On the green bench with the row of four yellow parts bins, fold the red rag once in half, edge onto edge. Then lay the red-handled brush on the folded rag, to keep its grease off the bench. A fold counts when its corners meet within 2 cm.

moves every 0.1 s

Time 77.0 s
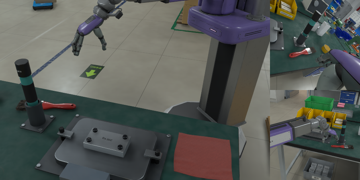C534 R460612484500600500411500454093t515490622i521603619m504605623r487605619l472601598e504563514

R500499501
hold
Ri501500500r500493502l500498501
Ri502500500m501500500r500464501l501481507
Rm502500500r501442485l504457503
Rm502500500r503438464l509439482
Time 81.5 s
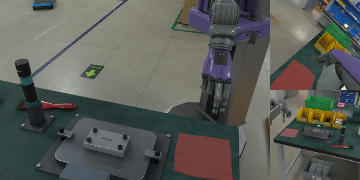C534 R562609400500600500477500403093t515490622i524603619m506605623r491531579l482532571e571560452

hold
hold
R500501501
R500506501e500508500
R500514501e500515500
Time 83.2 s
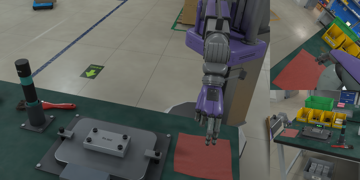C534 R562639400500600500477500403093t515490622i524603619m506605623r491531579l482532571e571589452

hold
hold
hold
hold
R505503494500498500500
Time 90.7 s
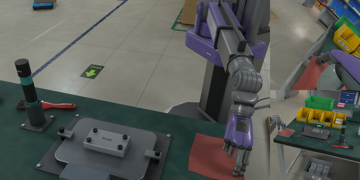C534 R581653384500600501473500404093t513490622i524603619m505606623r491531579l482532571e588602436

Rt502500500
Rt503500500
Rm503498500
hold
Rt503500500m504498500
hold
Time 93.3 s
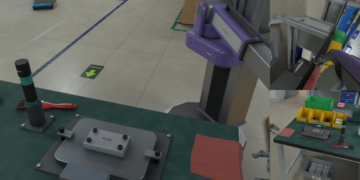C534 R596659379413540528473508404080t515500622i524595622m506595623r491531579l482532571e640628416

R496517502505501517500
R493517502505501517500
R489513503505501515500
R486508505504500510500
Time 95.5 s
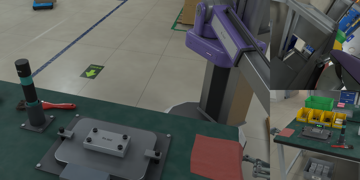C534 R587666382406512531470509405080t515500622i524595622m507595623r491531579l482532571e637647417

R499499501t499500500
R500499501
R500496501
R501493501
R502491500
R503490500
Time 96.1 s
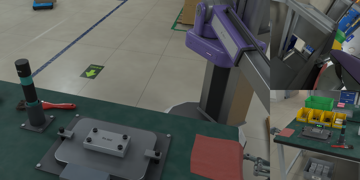C534 R587664382406512531470509405080t515500622i524595622m507595623r491531579l482532571e637645417

R503489500
R503490500
R501491500499499499500
R499492501499499498500
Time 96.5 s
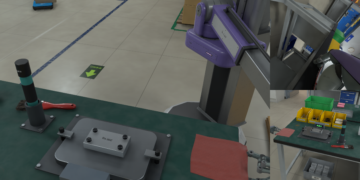C534 R588661382405513530471509405080t515500622i524595622m507595623r491531579l482532571e638642417

R497492501499500497500
R497493501498500494500
R497493501497500491500
R497493502497500490500
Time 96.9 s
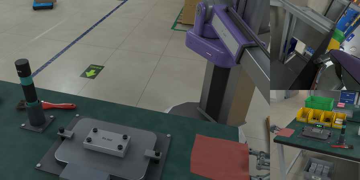C534 R587658382407521529472509404080t515500622i524595622m506595623r491531579l482532571e636636418

R499496501498500493500
hold
hold
hold
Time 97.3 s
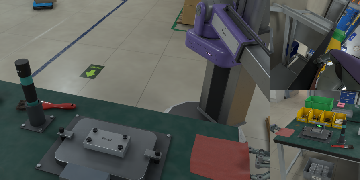C534 R587658382408527529473509404080t515500622i524595622m506595623r491531579l482532571e635633419

R499496501498500493500
R500494501496500486500
R500493501495500483500
R499493501495500483500
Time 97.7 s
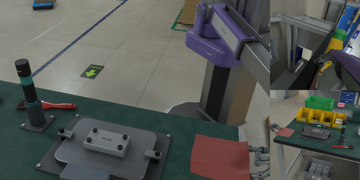C534 R588657382413542527474508404080t515500622i524595622m506595623r491531579l482532571e632626420

R498491501495500482500
R498490501494500481500
R498491501494500481500
R498491501494500481500
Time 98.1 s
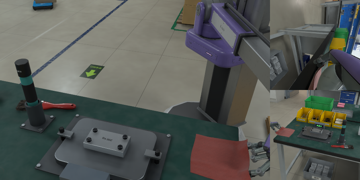C534 R588654382427565523476507403080t515500622i524595622m506595623r491531579l482532571e625615423

R498492502494500481500
R497493502495501481500
R496495502495501481500
R496495501494500481500
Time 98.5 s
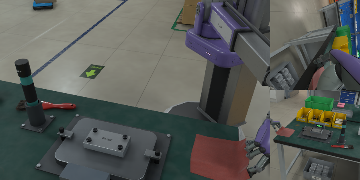C534 R587653382448583517477506403080t515500622i524595622m506595623r491531579l482532571e615606426

R495494502494500481500
R494495502494500481500
R494495502494500481500
R493495503494500481500
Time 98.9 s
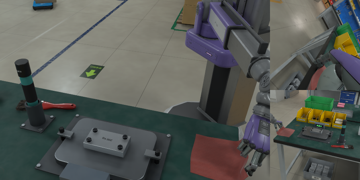C534 R586651382475596508478503402080t515500622i524595622m506595623r491531579l482532571e603601431

R491496504494500481500
R489498504495500482500
R488498504495500483500
R487498504495500485500
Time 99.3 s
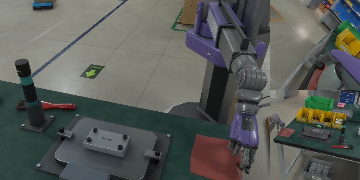C534 R583651383499600500479500402080t515500622i524595622m506595623r491531579l482532571e590600436

R488498505496500488500
R489498504498500491500
R493499503
hold
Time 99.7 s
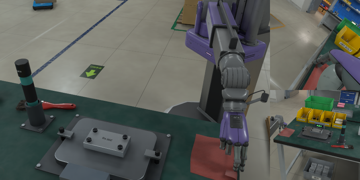C534 R580651384510599498479500402080t515500622i524595622m506595623r491531579l482532571e581601439

hold
R500499501499500500500
hold
hold
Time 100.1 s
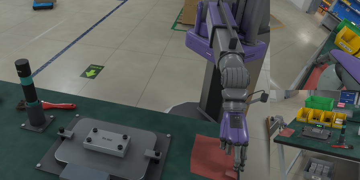C534 R580651384510599497479499402080t515500622i524595622m506595623r491531579l482532571e581601439

R497499501
R495500502
R495501503
R497502502
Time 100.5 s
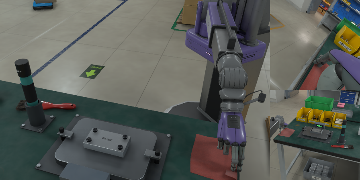C534 R578651385510599497479499402080t515500622i524595622m506595623r491531579l482532571e580601439

R498502501
R498502501
R499503501
R500503501
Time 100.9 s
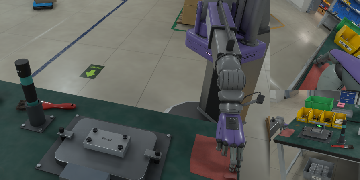C534 R578653385510599497479499402080t515500622i524595622m506595623r491531579l482532571e579603439

hold
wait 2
R498501501500500500500t501500500
R496501502
R492501503
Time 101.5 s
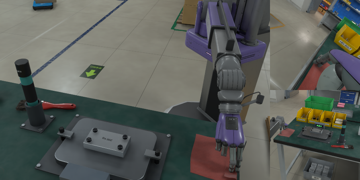C534 R577653385510599497479499402080t516500622i524595622m507595623r491531579l482532571e579603439

R489501504
R487501505t497500501m499499500
R486502505
R486502505501499500500i500499500
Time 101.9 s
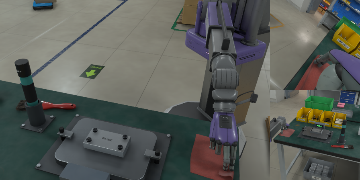C534 R573653387510599497479499402080t518500622i524595622m507595623r491531579l482532571e575603441

R486502505t495500500m499499500
R486502505t494499500i500501500
R486502505t497506500i500497501m499495500r500500498
R486502505t498511500i500495501m499493500r500499496l501499497
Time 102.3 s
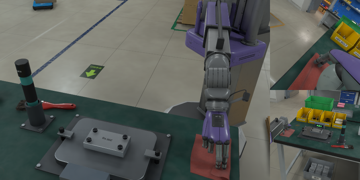C534 R568653388510599498479500402080t517500623i524595622m507595623r491532578l482532570e571603442

R486502505t498514500i500493501m499492500l502499496
R486502505500499500500t498510500r500499496
R485502505i500497500m499495500r500499496l502500496
R485502505t497502499r500499496l501499496
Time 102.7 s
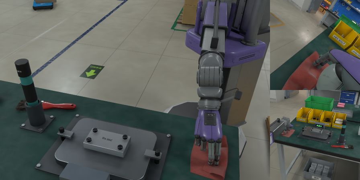C534 R562653390510599498480500402062t519510622i524588623m507588622r491530575l483531566e566602443

R486502505r500499496
R486502505i500499501m500498501r500499496l500500499
R486502505500499500500i500498500m500497500r500500498l500501501
R486502505r500501500l500501503
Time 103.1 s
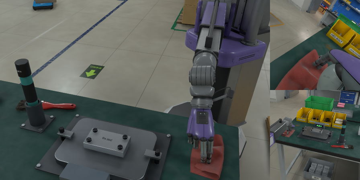C534 R557653392510599498481500402060t517511622i524586623m508586623r492529571l483531563e561603445

R486502505i500499500m499498500r500501502l500501504
R490502504l500501504
R495502502r500500502
R498502501m499499501l500500503
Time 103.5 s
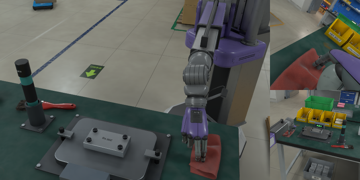C534 R554653393510599498482500402059t518511621i524585623m508585622r492530574l482532566e558603446

Rr500500501
Rl500500502
Rt498496501i500502500m499502501r500500501
R498502502t498488501i500510498m499511501l500501502
Rt498481501i500516497m499518501r500501502l500501502
Rt498480500i500515496m499520500l500501502
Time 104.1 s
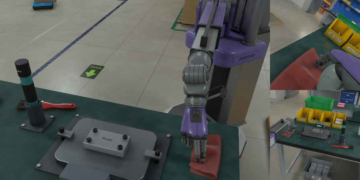C534 R553652393510599498481500402073t517504623i524594622m507591624r492531577l482532569e558602446

Rt498482498m499518498
R500503501500500500500t498486497m498514497
Rt498487497m498510498
Rm499506499
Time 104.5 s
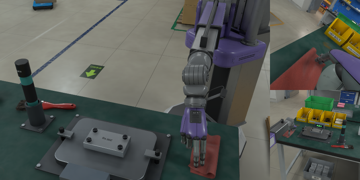C534 R553653393510599498481500402093t515489622i524603619m506608622r492532578l482532570e558603446

R500500501t498493498m499503500
R500500501
Rt499499500m499500500
R499500502t500502500m500499500
Rt500504501m500498500
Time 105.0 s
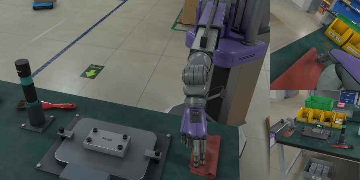C534 R553653393510599498481500402093t514483620i524603619m506610622r492532578l482532570e558603446

R499501502t500504501m500497501
Rt500505501m500496501
R499500502t500505501m500495501
Rt500505501m499493501
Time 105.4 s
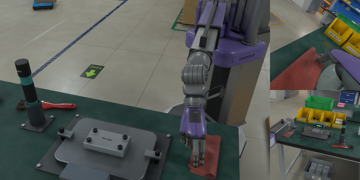C534 R553653393510599498481500402093t515488621i524603619m507609622r492532578l482532570e558603446

R499501501t500505501
R499501501m499494502
hold
Rm500495502
Rt500503500m500494501
hold
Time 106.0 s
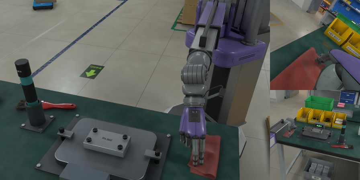C534 R552653393510599498481500402093t515490622i524603619m506606623r492532578l482532570e557603446

R500501501
R500500501501500500500t499502501
R500500500502500500500t499501501m499495501
R500499499502500499500
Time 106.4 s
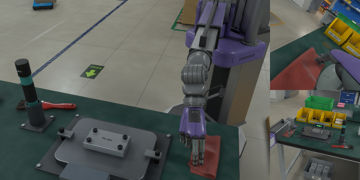C534 R552653393510599499481501402093t515491622i524603619m507605623r492532578l482532570e557602446

R501500498
R501501497t500499500
R501501496501500500500m500498501
R501500496
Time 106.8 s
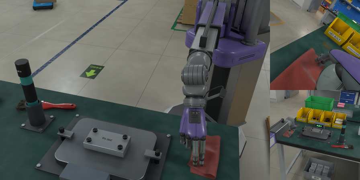C534 R552652392510599499481501402093t515491622i524603619m506600624r492532578l482532570e557602444

R501500497t500499500m500502500
R501501498m500504500
R501501499m501505499
Rm501506499
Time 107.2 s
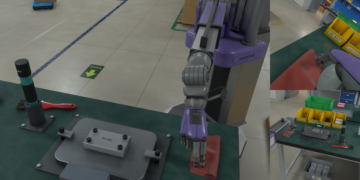C534 R553652391510599500481502402093t515490622i524603619m506600624r492532578l482532570e557602443

Rm501507499
hold
Rm500505499
hold
R500500500m500504499
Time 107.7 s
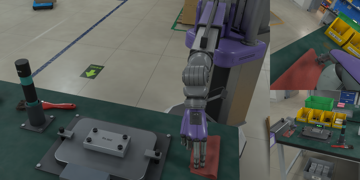C534 R553652391510599500481502402093t515490622i524603619m506605623r492532578l482532570e557602443

R500500499
R500500497
R500500497m500501500
R500500497
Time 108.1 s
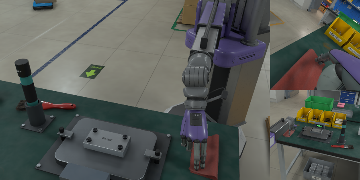C534 R553652390511599500481502402093t515490622i524603619m507607623r492532578l482532570e557602442

hold
Rm500501500
Rm500501500
hold
Rm499500500
R501501500500500500500
R501501501499500500500
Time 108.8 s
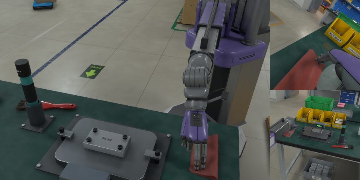C534 R553653389510599499481501402093t515490622i524603619m506605623r492532578l482532570e557602441

R500501501498500500500
R500501501
R501501501500501500500m501500500
R502501501500502500500
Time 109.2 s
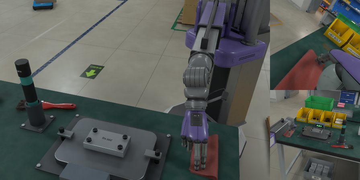C534 R553653389510599498480500402093t514490622i524603619m506606623r492532578l482532570e558603442

R503500502500503500500t501500499
R504500502500503500500
R503500502500503500500
R502500501t502500500
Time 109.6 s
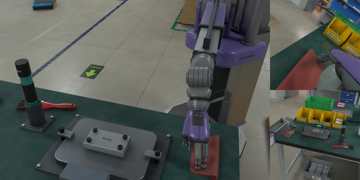C534 R554653389510599497477500403093t515490621i524603619m506607622r492532578l482532570e560603443

hold
R501500501m500498501
hold
Rm500497501
R500498501
R498489502
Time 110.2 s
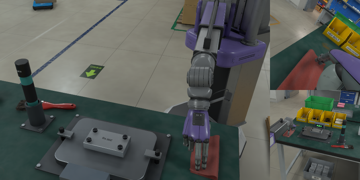C534 R554653389510599497476499403093t516490622i524603619m506606623r492532578l482532570e560603443

R496477504m501497500
R492463506t499500501m500499500
R487457509m500501500
R477457513t499500500
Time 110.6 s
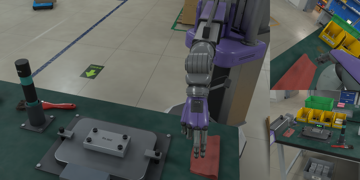C534 R551640392510599497476500403093t515490622i524603619m506604623r492532578l482532570e558592445

R468461517t500502500i500499501m500499500
R459472521t500505500i500495502m500495500
R454484524t500508500i500492503m500491500
R451492526t500510500i500490503m500489500
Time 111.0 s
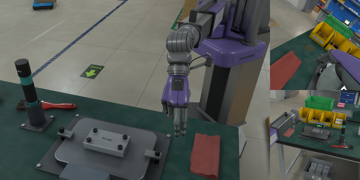C534 R535628400510599497476500403090t515495622i524599621m506600623r492532578l482532570e544582452

R451495526t500510499i500490502m500489499
R451497526t500510500i500490502m500489500
R449498526t500511500i500490501m500490500
R449499527500499503500t500509500i500494500m500495500
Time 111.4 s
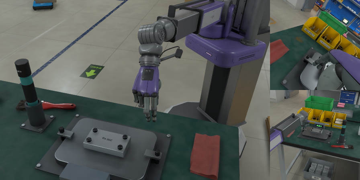C534 R515627411510599497476500403064t515507622i524586623m506586623r492532578l482532570e527581461

R451499526501497505500m500496500
R451499526502496507500t500499500i500499500
R451500526502495509500t500499500i500499500
R451501527501494509500t499500500
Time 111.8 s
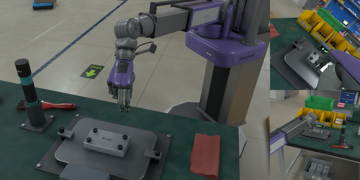C534 R494627422501600499482499402057t515511622i524583623m506583623r492532578l482532570e511580469

R452502526501494509500t500505499i500496500m500496499r500499499
R452503526501494509500t500501500i500499500m500499500r499500500
R452503526501494509500t500501500i500501500
R452503526501494510500t500499500i500502500m500502500
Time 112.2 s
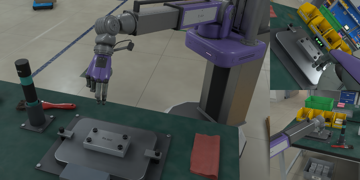C534 R474629433489599500491499400052t515513622i524581623m506581623r491531578l482532570e496582478

R452504526501495509500
R452504526501497506500
R451503526
R455503524
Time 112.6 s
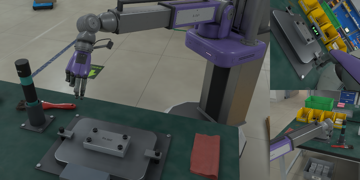C534 R453631443481598501496500400054t515513622i524582623m506582623r491532578l482532570e480583486

R458504522
R464503519
R469502517
R475502514
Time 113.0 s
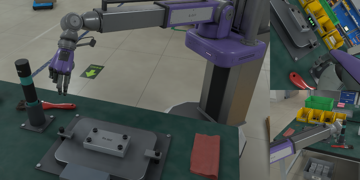C534 R438633451481598501496500400054t515513622i524582623m506582623r491532578l482532570e466585492

R480501511
R489500507
hold
hold
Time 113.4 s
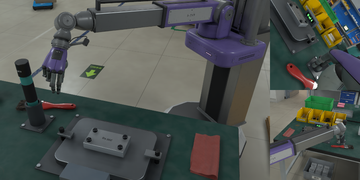C534 R432633454481598501496500400054t515513622i524582623m506582623r491532578l482532570e461585495

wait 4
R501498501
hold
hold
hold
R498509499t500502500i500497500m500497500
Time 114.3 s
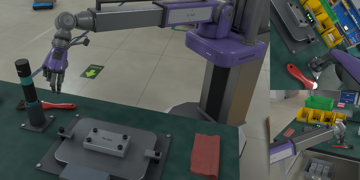C534 R432633454480598501496500400054t515513622i524582623m506582623r491532578l482532570e461585494

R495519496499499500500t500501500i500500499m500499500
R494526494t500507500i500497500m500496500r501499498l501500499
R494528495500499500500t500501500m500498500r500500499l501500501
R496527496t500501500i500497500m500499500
